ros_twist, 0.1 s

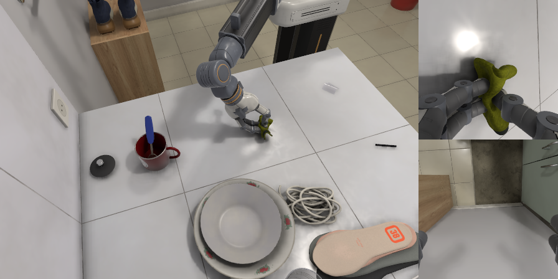R 668 46 257, 0 0 -100, 0 100 0, 126, tips 0 -75 146, 12 74 147, -12 74 147. L 346 622 35, -51 18 -84, -80 27 54, 0, tips 0 11 145, 12 -6 146, -12 -6 146. Camera 599 1068 696, -12 -56 -82, -96 29 -6

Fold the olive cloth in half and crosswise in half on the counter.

right_twist: {linear: {x: 0.000, y: 0.000, z: 0.000}, angular: {x: 0.00, y: 0.00, z: 0.00}}
right_gripper: {position: 0.126}
right_thumb: {thumb_x: 0.000, thumb_y: 0.000, thumb_z: 0.000}
right_index: {index_x: 0.000, index_y: 0.000, index_z: 0.000}
right_middle: {middle_x: 0.000, middle_y: 0.000, middle_z: 0.000}
left_twist: {linear: {x: 0.036, y: -0.015, z: -0.018}, angular: {x: -0.14, y: -0.48, z: 0.00}}
left_gripper: {position: 0.000}
left_thumb: {thumb_x: 0.000, thumb_y: 0.000, thumb_z: 0.000}
left_index: {index_x: 0.000, index_y: 0.000, index_z: 0.000}
left_middle: {middle_x: 0.000, middle_y: 0.000, middle_z: 0.000}
